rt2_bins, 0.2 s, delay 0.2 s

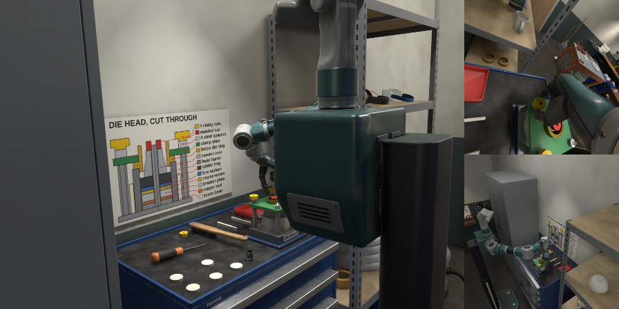R 512 -384 155, 0 0 -100, -50 -87 0, 15, tips 13 26 124, 15 67 125, 7 45 62, -10 42 56, -22 42 51. Base. Camera -296 634 496, 69 -70 -16, -72 -70 -4

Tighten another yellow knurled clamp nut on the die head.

0 128 128 128 128 128 212 190 128 125 128 128 130 128 128 127 132 128 127 131 128 127 130 128 128 128
